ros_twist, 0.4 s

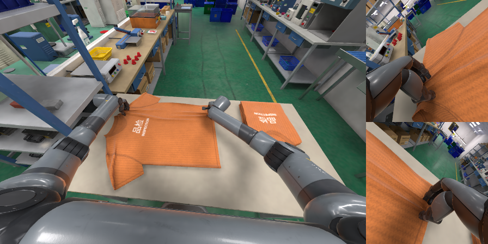R 710 -134 18, 0 0 -100, 100 4 0, 27, tips 17 20 124, 25 63 125, 6 64 125, -13 49 121. L 685 466 18, 1 -1 -100, -100 -4 -1, 33, tips 16 -17 124, 25 -66 125, 6 -67 125, -13 -49 121. Base. Head 5 52. Camera 122 6 658, 61 5 -79, 9 -100 0

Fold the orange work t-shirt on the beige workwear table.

right_twist: {linear: {x: 0.000, y: 0.000, z: 0.000}, angular: {x: 0.00, y: 0.00, z: 0.00}}
right_gripper: {position: 0.017}
right_thumb: {thumb_x: 0.000, thumb_y: 0.000, thumb_z: 0.000}
right_index: {index_x: -0.001, index_y: -0.017, index_z: 0.000}
right_middle: {middle_x: 0.000, middle_y: -0.014, middle_z: 0.000}
right_ring: {ring_x: 0.000, ring_y: 0.000, ring_z: 0.000}
left_twist: {linear: {x: 0.000, y: 0.000, z: 0.000}, angular: {x: 0.00, y: 0.00, z: 0.00}}
left_gripper: {position: 0.014}
left_thumb: {thumb_x: 0.000, thumb_y: 0.000, thumb_z: 0.000}
left_index: {index_x: -0.001, index_y: 0.008, index_z: -0.001}
left_middle: {middle_x: 0.000, middle_y: 0.014, middle_z: 0.001}
left_ring: {ring_x: 0.000, ring_y: 0.000, ring_z: 0.000}
cmd_vel: {linear: {x: 0.000, y: 0.000}, angular: {z: 0.000}}
head: {pan: 0.00, tilt: 0.00}
